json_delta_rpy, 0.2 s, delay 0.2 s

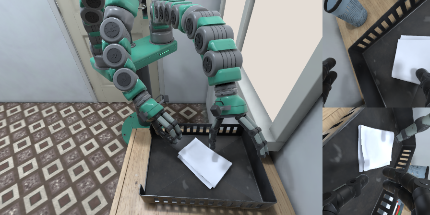R 727 -360 879, 78 7 -62, 62 6 78, 21, tips 0 -21 145, 12 18 147, -12 17 146. L 889 -278 912, 56 -35 -75, -83 -15 -54, 126, tips 0 72 146, 12 -71 146, -12 -71 147. Camera 963 -591 1326, -57 46 -68, 68 73 -7

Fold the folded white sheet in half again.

{"right": {"position": {"x": -8.2, "y": -1.3, "z": 20.3}, "rotation": {"roll": 0.0, "pitch": 1.9, "yaw": 0.1}}, "left": {"position": {"x": -7.6, "y": 6.0, "z": 16.1}, "rotation": {"roll": 0.6, "pitch": 0.9, "yaw": -0.1}}}
